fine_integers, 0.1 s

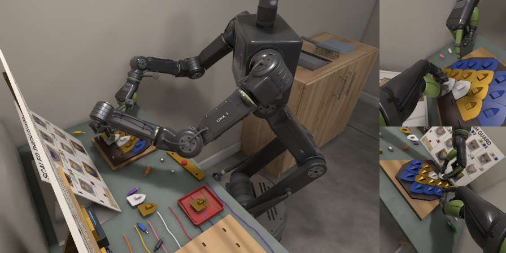R 553 -42 52, 5 9 -99, 51 85 10, 0, tips 33 78 94, 29 110 121, 5 40 64, -10 37 59, -22 38 55. L 602 114 59, -9 -11 -99, -59 80 -3, 6, tips 15 -36 124, 24 -55 126, 6 -57 125, -10 -43 56, -22 -42 50. Base. Camera 293 935 753, 0 -78 -63, -100 2 -2
55275,-4225,5164,8240,29993,1571,0,3317,7789,9398,2886,10999,12143,538,4025,6365,-994,3740,5894,-2182,3785,5474,60164,11389,5887,9418,-28704,1125,551,1495,-3556,12424,2400,-5539,12590,631,-5675,12504,-994,-4341,5557,-2184,-4205,5048,0,0,0

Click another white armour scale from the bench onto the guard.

55205,-4251,5185,8240,29984,1561,0,3304,7807,9425,2876,10931,12128,537,4027,6356,-998,3741,5877,-2161,3795,5480,60071,11367,6086,9411,-28704,1127,0,1570,-4685,12083,2246,-4873,12358,548,-5286,12285,-1007,-4367,5547,-2144,-4206,5040,0,-1,2
